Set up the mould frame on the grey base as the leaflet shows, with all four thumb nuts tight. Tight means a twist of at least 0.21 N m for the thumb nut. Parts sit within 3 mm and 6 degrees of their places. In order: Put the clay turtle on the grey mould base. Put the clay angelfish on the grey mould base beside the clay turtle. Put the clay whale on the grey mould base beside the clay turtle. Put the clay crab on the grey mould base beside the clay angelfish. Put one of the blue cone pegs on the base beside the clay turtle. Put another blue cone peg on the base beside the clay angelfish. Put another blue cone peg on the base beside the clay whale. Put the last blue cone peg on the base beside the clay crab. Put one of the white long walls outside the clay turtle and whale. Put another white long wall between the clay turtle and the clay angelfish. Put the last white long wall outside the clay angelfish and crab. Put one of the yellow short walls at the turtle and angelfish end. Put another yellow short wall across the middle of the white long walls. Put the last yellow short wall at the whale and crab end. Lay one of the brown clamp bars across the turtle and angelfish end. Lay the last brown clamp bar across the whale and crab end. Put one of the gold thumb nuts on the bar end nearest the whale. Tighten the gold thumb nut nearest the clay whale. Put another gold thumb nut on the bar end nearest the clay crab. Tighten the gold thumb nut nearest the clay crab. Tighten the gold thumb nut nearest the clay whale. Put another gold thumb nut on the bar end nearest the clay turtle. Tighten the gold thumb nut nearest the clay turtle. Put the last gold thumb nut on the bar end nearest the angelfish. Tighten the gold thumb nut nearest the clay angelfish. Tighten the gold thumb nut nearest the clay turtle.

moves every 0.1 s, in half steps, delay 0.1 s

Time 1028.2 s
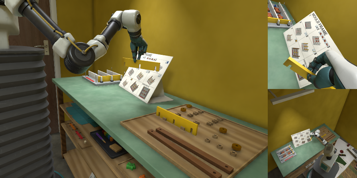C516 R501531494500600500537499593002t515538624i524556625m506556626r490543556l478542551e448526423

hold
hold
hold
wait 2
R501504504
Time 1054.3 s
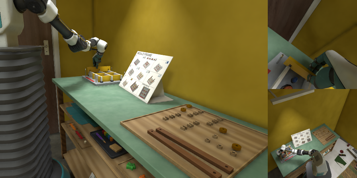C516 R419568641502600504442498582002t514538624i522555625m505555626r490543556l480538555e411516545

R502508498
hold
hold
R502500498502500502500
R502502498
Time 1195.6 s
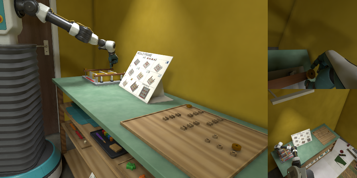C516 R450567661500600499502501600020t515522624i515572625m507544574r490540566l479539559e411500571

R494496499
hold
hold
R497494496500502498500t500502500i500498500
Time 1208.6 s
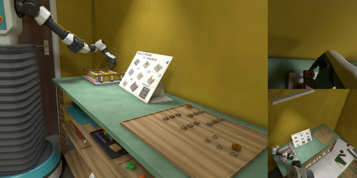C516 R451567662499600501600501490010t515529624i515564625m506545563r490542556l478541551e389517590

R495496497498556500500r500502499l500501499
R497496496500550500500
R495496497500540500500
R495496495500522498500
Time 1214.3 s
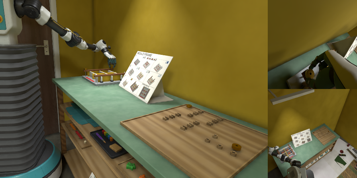C516 R451568661500600500589500454010t514529624i520564625m507545563r490543556l478542551e381509606

hold
R496496501500498502500t509529489
R496496501500494502500t504515496i499486496
R496496501500490502500t499500500i501500500
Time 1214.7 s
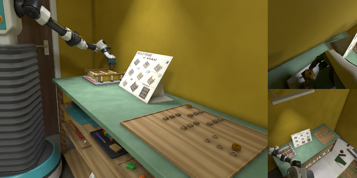C516 R451567661500600500589500454011t516528624i520564625m507545563r490543556l478542551e381509606

R496496501500478500500t499498500i501502500
R494496501500464500500t500496500i501504500
R494498499500444502500
R495496497500430502500i500502500
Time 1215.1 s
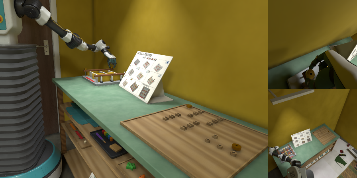C516 R450568662501600500595499470016t515525624i520568625m507545563r490543556l478542551e385516596

R497496496500416502500t500496500m500499502r500499501l500499501
R497494496500404502500t499498500i497501500m500499505r500500503
R497496496500396500500m500500506r500499504l501498505
R498496498500392500500i497502500m500500506r500497505l501499504
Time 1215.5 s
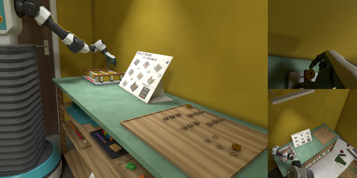C516 R450568662500600499593500537020t515522624i518570625m507544567r490543559l478540553e399516575

R498496498502398502500i497501500m500500505r500498506
R498494500502410502500i498501500m500499505l500499504
R498494498502418502500r500501503l500499504
R498494500500426502500r500500502
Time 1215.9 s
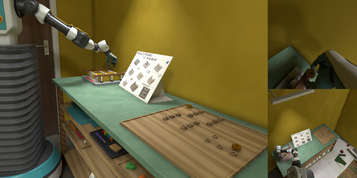C516 R450568662500600500557500582020t515522624i515571625m507544573r490540564l478539557e410504565

R502494500500434502500
R502494500500440502500
R500494498502444500500
R498494498502448500500
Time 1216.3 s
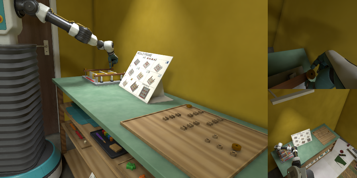C516 R450568662500600500511501599020t515522624i515571625m507544574r490540566l478539559e412500568

R498496498500452500500
R496496499500454500500
R495496497500456500500
R495494497500460500500
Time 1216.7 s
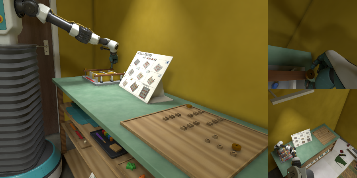C516 R451568662500600500479500598020t515522624i515571625m507544574r490540566l478539559e409500578

R493494497500474500500
R491496497
hold
hold
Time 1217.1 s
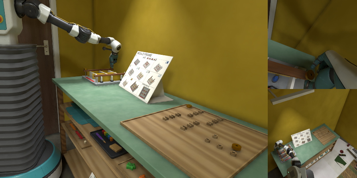C516 R450568662499600500468500595020t515522624i515571625m507544574r490540566l478539559e406500585

hold
hold
hold
R493494495
hold
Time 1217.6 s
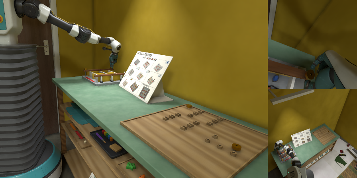C516 R450568662500600500468500595020t515522624i515571625m507544574r490540566l478539559e406500585

hold
hold
Rt500501500i499499500
R497494494500502500500t500505500i499495500
R497494494500504500500i500495500
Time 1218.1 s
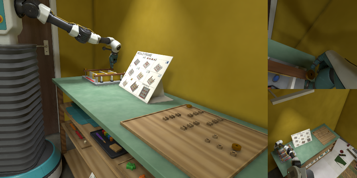C516 R450568662499600500469500595018t515523624i515570626m507544574r490540566l478539559e406500584

R497494494500506500500t500505500i500494500
R497496494500506498500t500504500i500494500
R497494494500514498500t501504499i501494499
R497496494500526500500t502515495i503483494m500500498r500500498l501501498
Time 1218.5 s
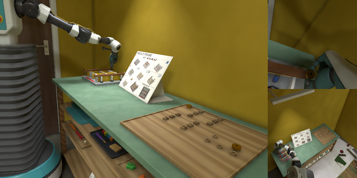C516 R451568662500600500472500596013t515527625i515566626m507544574r490540566l478539559e408500580

R499496494500540500500t503526491i505473489m500500497r500500497
R497496494500552500500t503529489i505470487m500500497r500500497l501501497
R497494494500558500500i504470487m500500497r500500497
R495494495500560500500t505528489m500500497r500500497l500500498
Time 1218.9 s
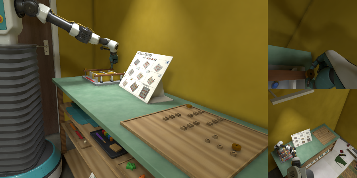C516 R451568662500600499501501600009t513529624i518565626m507544571r490540563l479540556e412499569

R497494496500560500500t507528489i503469486m500500497r500500497l500500498
R497494496502560498500i503470487m500500497r500500497l500500498
R497496496502562498500
R495496495500570500500t507528489m500500497r500501497l500501498
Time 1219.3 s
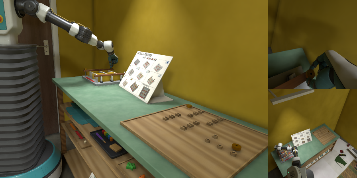C516 R451568662500600500540500592009t513530624i517565626m507544567r490540559l479540554e412502565

R497496496500584500500
R497496496500594500500m500500497l500501498
R497496496498602498500
R497496496498608500500i503469486m500501498r500501499l500501499
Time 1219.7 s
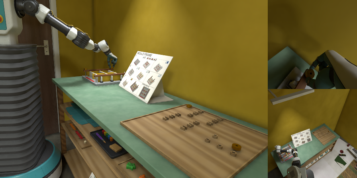C516 R451568661499600501583500555009t516530624i517565626m507544564r490541557l478541552e403514571

R498496498498612500500
R496496499498602498500
R496496499498578498500i503471487r499501499
R495496497498560498500
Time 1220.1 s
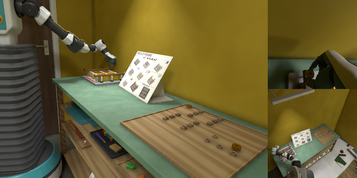C516 R451568661500600501599500488010t516529624i517564625m507545562r490542556l478542551e388517593

R497496496500554500500
R495496497500546500500
R495494497500528500500
hold
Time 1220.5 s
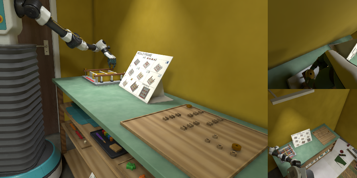C516 R451568662500600501589501455010t517529624i515564625m507545562r490543556l478542551e381509606

hold
R495496497500496500500t503526490i505473489
R493496497500490500500t501512497i502488497
R494496499500478500500t500499500i500501500
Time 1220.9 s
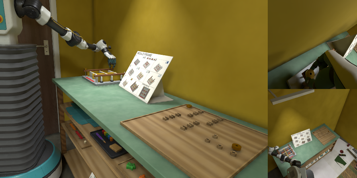C516 R451568662500600500590500456011t517529624i515565625m507545562r490543556l478542551e382509606

R494496499500464500500t500497500i500502500
R495496497500444500500t499495500i500503499
R497496496500428500500t499494500i501503499m500499504r500498502l500499501
R499494496500414500500t499496500i501503499m500498507r500498506l501498505
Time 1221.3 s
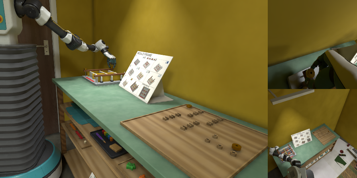C516 R450568662500600500599500489018t517524624i515570625m507544563r490542556l478542551e388518591

R500494498502402500500t499498500m500499509r500499505l500499503
R497494496502392500500i500500501r500500503l501499505
R497494496500386502500t499500501m499501504r500501504l500500503
R498494498500392502500m499500503l500500502
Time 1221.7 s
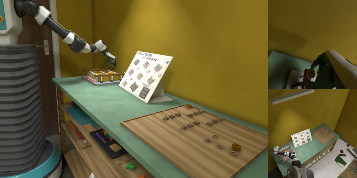C516 R450568661500600499582500557020t516522624i515572626m507543572r490541562l478540557e404513570

R500494500502410502500t499500500r500500502l500500502
R500494500502426502500m500500501r500500502
R502492500502432500500
R502492500502436500500r500499501l501499501
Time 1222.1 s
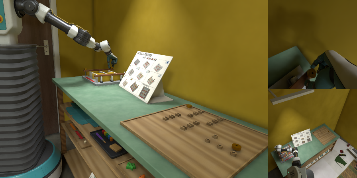C516 R450568662500600499538501592020t515522624i515572626m506543574r490541565l478540559e412502565

R502496498500440500500r500499501
R500496498500440500500
R496494499500446500500
R494494499502466500500
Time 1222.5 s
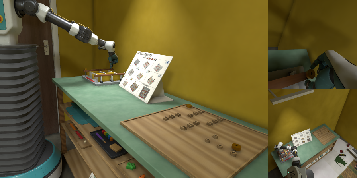C516 R450568661500600499503501600020t515522624i515571626m506543574r490540566l479539559e412500571

hold
hold
hold
hold
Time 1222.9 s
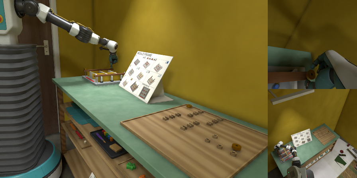C516 R450568662500600500493500600020t515522624i515571626m506543574r490540566l479539559e411500572

R498496498
R498496500
hold
R498496498
R497496496500500500500
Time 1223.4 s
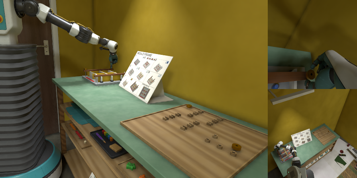C516 R450568662500600500493500600020t515522624i515571626m506543574r490540566l479539559e411500572

hold
R498494498
R498494498t500504500i500494499
R498494498500502500500
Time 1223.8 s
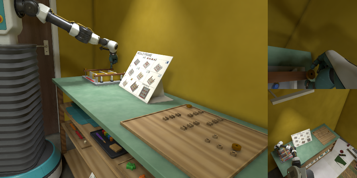C516 R450568662500600500493500600018t515523624i515570626m506543574r490540566l479539559e411500572

R497496496500504500500t500504500i500494500
R497494496500506500500t500504500i500496500
R497494496500508500500i500501500
R499496496500516500500t501507499i501492498r500500499
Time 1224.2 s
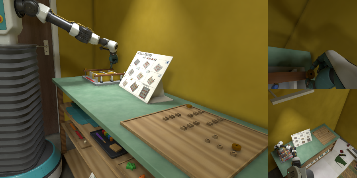C516 R450568662500600500496500600013t515526624i515566626m506543574r490540566l479539559e411500571

R497496496500528500500t502518495i503480494m500500497r500500497l500500498
R497496496500544498500t503528489i505471488l501500497
R495496497500554500500t503528489i504471487m500500497r500500497
R495496497500558500500t503529489i506469487m500500497r500500497l501501497
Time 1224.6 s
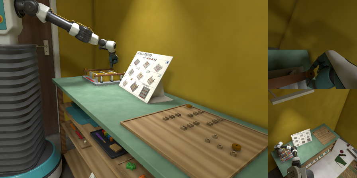C516 R451568662500600500519500598010t515529624i515565625m506543571r490540563l479539557e413500566

R496496499500562500500m500500497
R496496499500570500500m500500497r500500497l500500498
R498496498500578500500t505529489m500500497r500501497l500500498
R497496496500590500500
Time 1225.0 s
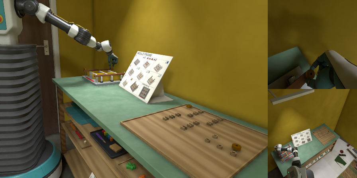C516 R451568662499600500559500581010t514529624i516564625m506543568r490540560l479540554e409507566

R497496496500602500500i505470487m500500497r500501497l500501498
R497496496500612500500
R498496498498616500500
R496496499498602498500t504530488m500501498r500501499l500501499
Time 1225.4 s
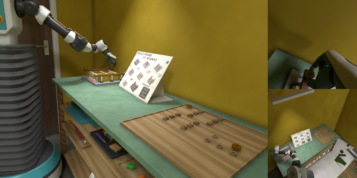C516 R451568662499600501597501523010t515529624i516564625m506543564r490541557l478541552e394518582

R496496499498578498500
R495496497498556498500
R497496496500548500500
R497496496500546500500
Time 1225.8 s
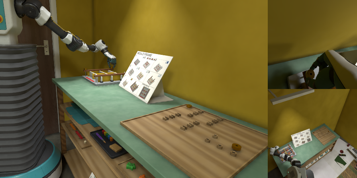C516 R451568662500600500596500471010t515529624i516564625m506544563r490542556l478542551e384514600

R495496497500534500500
hold
hold
hold
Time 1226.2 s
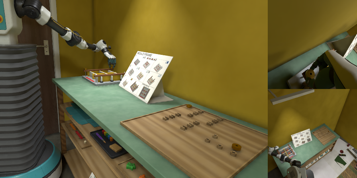C516 R451568662500600500588500453010t515529624i515564625m506544563r490542556l478542551e381508607

R495496497500496500500t503525491i504474490r500501499
R495496497500490500500t501511497i501489497
R497496496500478500500t500499500i501500500r500499500
R497496496500464500500t500497500i501502500r500499501
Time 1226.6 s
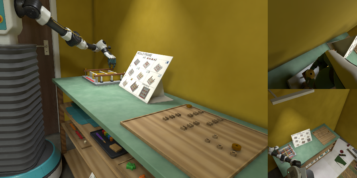C516 R451568662500600500591500460012t515528624i515566626m506544563r490542556l478542551e382511604

R499496496500446502500t500495500i501504500
R499496496502430502500t499493500i500505500m500499504r500499502l500499503
R499496496502416500500t500496500i500504499m500499506r500499506
R497496496500402500500i500502499m500501507r500499505l501497504
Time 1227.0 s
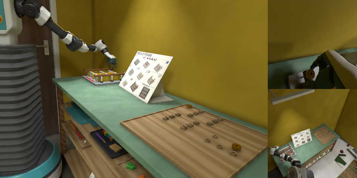C516 R451568662500600500600500495019t515523624i515571626m506544565r490541558l478541553e391518586

R498494498500390500500m500500506l501499504
R498494498500384502500m500500505r500500502l501499504
R498494498502388502500r500500502
R498492498502406502500m500500502r500500502l500500502
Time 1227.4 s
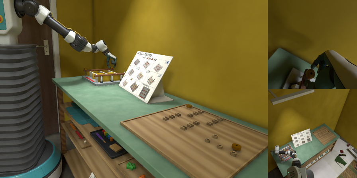C516 R450568661500600499570501571021t515522624i516572625m506544573r490540563l479539558e407509567

R500492500502424500500r500500502
R500494500502436500500r500500502l500500501
R502496500502438500500
R502494498500438502500
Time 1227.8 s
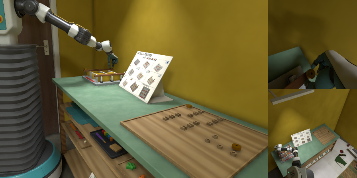C516 R450568661500600499534500594021t515522624i516572625m506544574r490540565l479539559e412501566

R500494498500440500500
R498494498500440500500
R494496499500446500500
R492494499500466502500
